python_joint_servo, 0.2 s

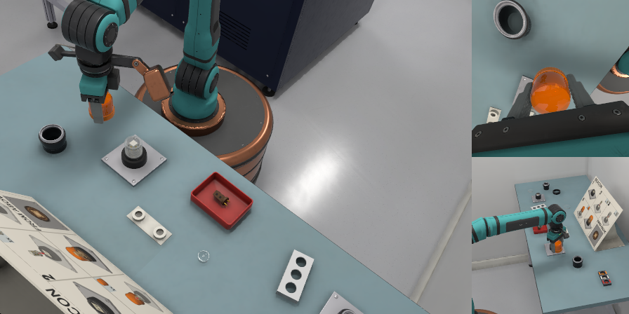R joints -26 -3 101 0 82 -112, 570 249 101, 0 0 -100, -66 -75 0, 56. Camera 876 900 854, -49 -38 -78, -74 65 15
arm.servo_j([-0.457, -0.052, 1.758, -0.005, 1.431, -1.957])
arm.gripper.move(0.056)

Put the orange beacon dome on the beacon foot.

arm.servo_j([-0.485, -0.043, 1.731, -0.005, 1.450, -2.130])
arm.gripper.move(0.050)
